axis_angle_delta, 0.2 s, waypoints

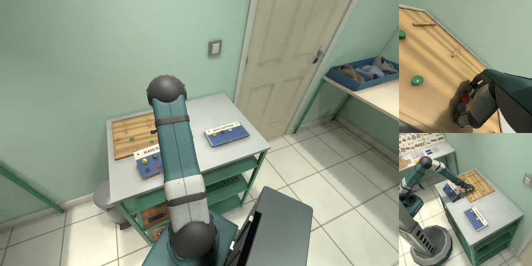R 489 -419 5, 0 0 -100, 70 -72 0, 17, tips 17 24 106, 17 70 107, 7 43 74. Base. Head -60 46. Camera -20 103 748, 35 -60 -72, -87 -50 0

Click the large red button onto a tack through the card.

rotation: -0.56 0.60 -0.57 0.1; gripper: 1.0; thumb: 0.0 0.5 0.0; index: 0.0 -0.5 0.0; middle: 0.0 0.0 0.0
base: 0.0 0.0 0.0
